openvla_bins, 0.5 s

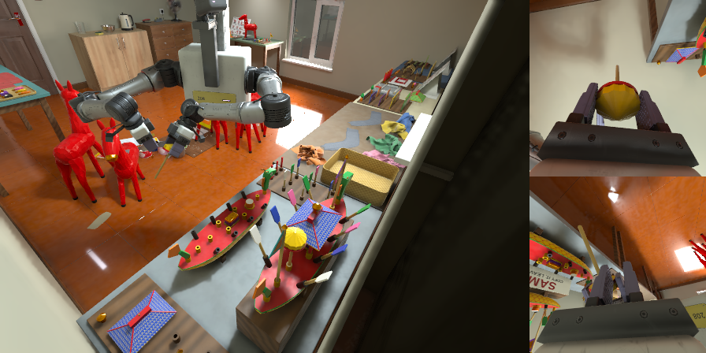R -430 -119 951, 22 63 75, -54 -56 63, 20. L -359 -101 966, -50 86 2, 62 38 -69, 58. Base. Camera 1552, 4 -79 -62

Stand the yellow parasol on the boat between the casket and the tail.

124 116 112 130 172 176 55 177 178 75 178 113 88 131 128 128 128
